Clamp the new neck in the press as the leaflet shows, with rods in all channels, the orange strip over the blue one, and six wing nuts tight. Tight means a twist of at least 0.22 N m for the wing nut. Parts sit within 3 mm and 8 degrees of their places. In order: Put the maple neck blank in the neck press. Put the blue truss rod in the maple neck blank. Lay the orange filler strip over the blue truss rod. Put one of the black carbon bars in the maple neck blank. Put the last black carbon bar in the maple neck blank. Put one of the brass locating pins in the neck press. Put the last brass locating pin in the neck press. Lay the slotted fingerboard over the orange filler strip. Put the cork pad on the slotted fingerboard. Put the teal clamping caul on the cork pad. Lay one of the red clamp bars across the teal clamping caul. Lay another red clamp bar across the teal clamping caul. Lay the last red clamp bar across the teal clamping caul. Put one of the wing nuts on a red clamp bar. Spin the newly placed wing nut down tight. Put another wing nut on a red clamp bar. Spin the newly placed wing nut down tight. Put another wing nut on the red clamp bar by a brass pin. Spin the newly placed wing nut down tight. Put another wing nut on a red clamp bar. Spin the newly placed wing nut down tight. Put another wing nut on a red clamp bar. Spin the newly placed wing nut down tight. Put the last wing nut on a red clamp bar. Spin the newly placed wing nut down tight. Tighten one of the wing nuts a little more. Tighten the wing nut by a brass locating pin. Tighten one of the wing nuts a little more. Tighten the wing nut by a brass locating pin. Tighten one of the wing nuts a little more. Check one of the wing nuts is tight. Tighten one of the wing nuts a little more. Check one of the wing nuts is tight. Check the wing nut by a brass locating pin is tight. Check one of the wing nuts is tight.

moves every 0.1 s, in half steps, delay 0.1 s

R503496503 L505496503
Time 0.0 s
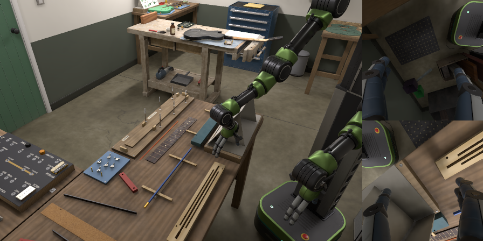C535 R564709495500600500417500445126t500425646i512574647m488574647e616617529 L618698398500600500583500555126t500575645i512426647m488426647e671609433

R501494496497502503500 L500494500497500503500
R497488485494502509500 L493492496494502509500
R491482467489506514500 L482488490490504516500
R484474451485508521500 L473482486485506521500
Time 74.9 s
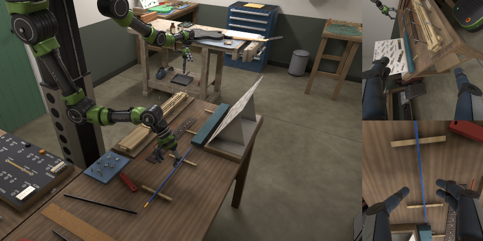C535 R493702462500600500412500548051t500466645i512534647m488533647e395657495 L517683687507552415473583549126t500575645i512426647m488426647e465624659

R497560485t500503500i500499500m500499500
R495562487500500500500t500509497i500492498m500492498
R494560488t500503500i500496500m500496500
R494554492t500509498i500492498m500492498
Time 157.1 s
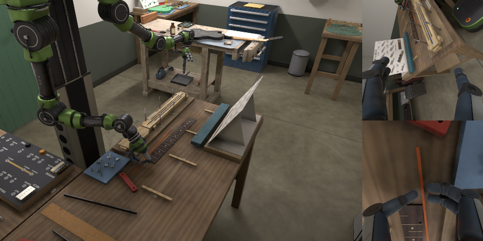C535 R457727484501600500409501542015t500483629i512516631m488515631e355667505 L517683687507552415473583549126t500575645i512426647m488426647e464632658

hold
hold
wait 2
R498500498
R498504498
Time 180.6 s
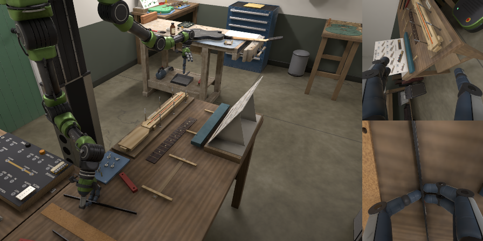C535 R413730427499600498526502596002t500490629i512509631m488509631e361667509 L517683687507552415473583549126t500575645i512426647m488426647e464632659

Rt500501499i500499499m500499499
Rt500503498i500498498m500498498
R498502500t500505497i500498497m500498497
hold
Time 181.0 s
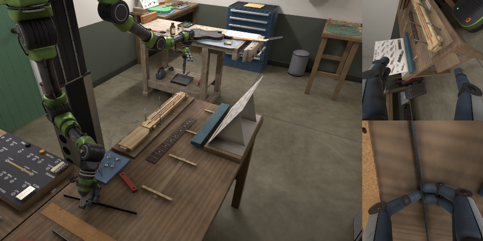C535 R413730427499600498526502596001t500490629i512508631m488508631e361667509 L517683687507552415473583549126t500575645i512426647m488426647e464632659

Ri500497498m500496498
R498502500
hold
hold
hold
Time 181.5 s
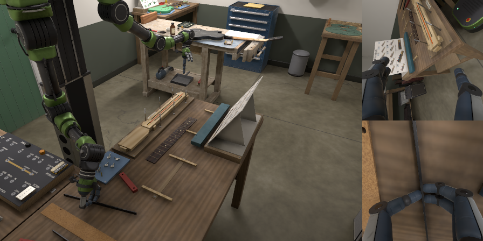C535 R413730427499600498526502596000t500491628i512508630m488508630e361667509 L517683687507552415473583549126t500575645i512426647m488426647e464632659

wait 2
R498496500
R498490498
R498484498
R498480498
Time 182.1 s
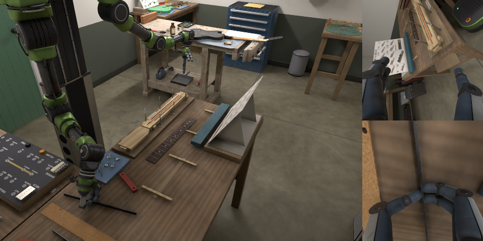C535 R413729427499600498526502596000t500490628i512508630m488508631e361667509 L517683687507552415473583549126t500575645i512426647m488426647e464632659

R496476499
R496470501
R496464501
R496460499
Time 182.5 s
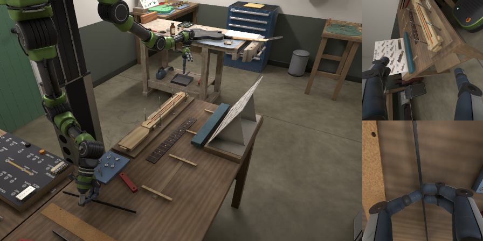C535 R413725427499600498526502596000t500490628i512508630m488508631e361667509 L517683687507552415473583549126t500575645i512426647m488426647e464632659

R496470499
hold
R498494500
hold
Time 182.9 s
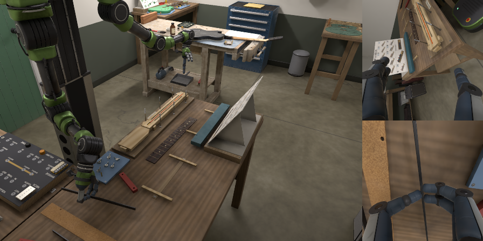C535 R412721427499600498526502596000t500490628i512508630m488508631e361667509 L517683687507552415473583549126t500575645i512426647m488426647e464632659

hold
hold
R498482502500496498500
R499460506500494498500
R501436515500488498500
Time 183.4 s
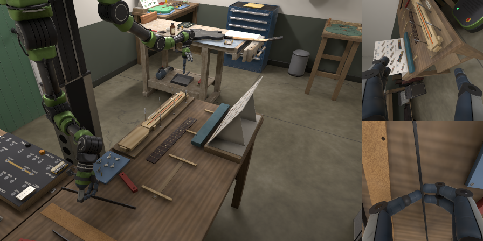C535 R413719427499600498526502597000t500490628i512508630m488508631e361667509 L517683687507552415473583549126t500575645i512426647m488426647e464632659

R502420527502484498500
R505418542502478498500
R510424556502472498500
R513436571502468498500
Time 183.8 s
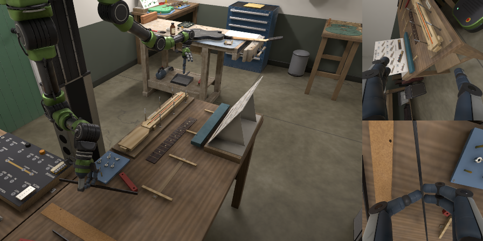C535 R414706432500600499516501599000t500490628i512508630m488508631e359667511 L517683687507552415473583549126t500575645i512426647m488426647e464632659

R514446581502466498500
R516454592502466500500
R520462599502466500500
R523470606502466500500
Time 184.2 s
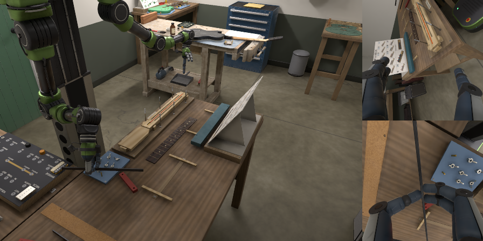C535 R417697446500600499496501600000t500490628i512508630m488508631e352666515 L517683687507552415473583549126t500575645i512426647m488426647e464632659

R526478609502466498500
R528484609502466498500
R530490610502466498500
R535492608502466498500
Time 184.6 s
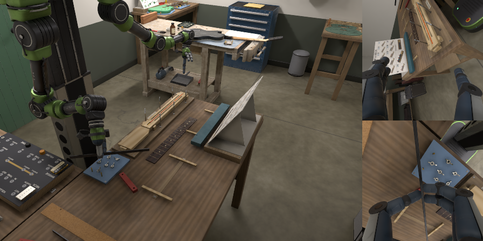C535 R422693464500600499477501597000t500490628i512508630m488508631e343664514 L517683687507552415473583549126t500575645i512426647m488426647e464632659

R539496607502466498500
R543496610502466498500
R546498613502468500500
R548498614502468500500
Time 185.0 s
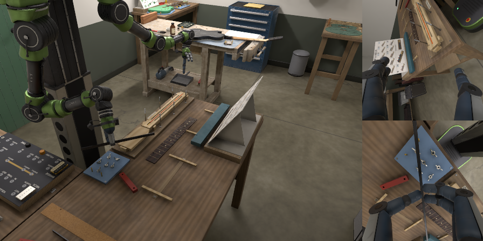C535 R428693483500600499458501591000t500490628i512508630m488508631e338663507 L517683687507552415473583549126t500575645i512426647m488426647e464632658

R548498614502468498500
R546498613502466498500
R546498613502466498500
R548498614502468500500
